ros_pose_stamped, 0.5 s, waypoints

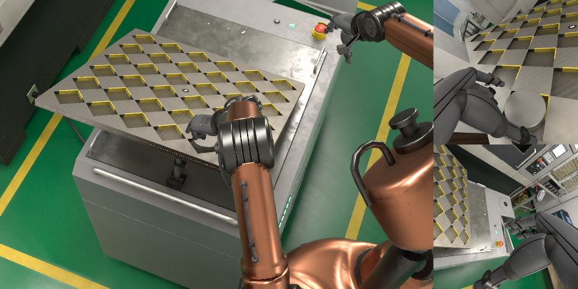R 553 -257 1434, 0 0 -100, 100 0 0, 81, tips 13 -10 103, 18 89 104, 3 89 105, -11 90 102. L 544 95 1244, 1 -1 -100, -71 -71 0, 59, tips 13 9 104, 13 -87 104, 5 -37 56, -8 -35 49. Camera -197 406 2596, 45 -21 -87, -39 -92 2
right_pose: {position: {x: 0.5534, y: -0.2571, z: 1.4340}, orientation: {x: -0.707, y: -0.707, z: 0.000, w: 0.000}}
right_gripper: {position: 0.0806}
right_thumb: {thumb_x: 0.0125, thumb_y: -0.0103, thumb_z: 0.1033}
right_index: {index_x: 0.0177, index_y: 0.0890, index_z: 0.1043}
right_middle: {middle_x: 0.0033, middle_y: 0.0895, middle_z: 0.1053}
right_ring: {ring_x: -0.0106, ring_y: 0.0899, ring_z: 0.1022}
left_pose: {position: {x: 0.5435, y: 0.0946, z: 1.2439}, orientation: {x: 0.924, y: -0.382, z: 0.007, w: 0.004}}
left_gripper: {position: 0.0586}
left_thumb: {thumb_x: 0.0127, thumb_y: 0.0089, thumb_z: 0.1036}
left_index: {index_x: 0.0128, index_y: -0.0872, index_z: 0.1043}
left_middle: {middle_x: 0.0051, middle_y: -0.0374, middle_z: 0.0557}
left_ring: {ring_x: -0.0081, ring_y: -0.0346, ring_z: 0.0492}

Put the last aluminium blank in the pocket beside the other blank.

right_pose: {position: {x: 0.5532, y: -0.2572, z: 1.4341}, orientation: {x: -0.707, y: -0.707, z: 0.000, w: 0.000}}
left_pose: {position: {x: 0.4945, y: 0.1000, z: 1.3263}, orientation: {x: 0.924, y: -0.382, z: 0.007, w: 0.004}}
left_gripper: {position: 0.0611}
left_thumb: {thumb_x: 0.0127, thumb_y: 0.0109, thumb_z: 0.1036}
left_index: {index_x: 0.0130, index_y: -0.0892, index_z: 0.1036}
left_middle: {middle_x: 0.0051, middle_y: -0.0366, middle_z: 0.0624}
left_ring: {ring_x: -0.0081, ring_y: -0.0338, ring_z: 0.0554}
